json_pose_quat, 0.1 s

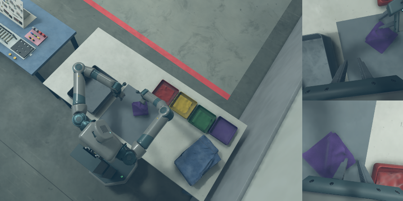R 618 3 817, 7 0 -100, 100 -2 7, 39. L 463 200 947, 0 0 -100, -3 -100 0, 40. Base. Camera -34 -400 2976, 30 16 -94, 58 -81 5
{"right": {"position": [0.618, 0.003, 0.817], "rotation": [0.025, 0.713, 0.701, 0.023], "gripper": 0.039}, "left": {"position": [0.463, 0.200, 0.947], "rotation": [0.001, 1.000, -0.014, 0.000], "gripper": 0.040}, "base": [0.000, 0.000, 0.000]}

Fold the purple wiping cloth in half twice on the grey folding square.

{"right": {"position": [0.617, 0.002, 0.812], "rotation": [-0.003, 0.713, 0.701, -0.006], "gripper": 0.036}, "left": {"position": [0.463, 0.199, 0.947]}}
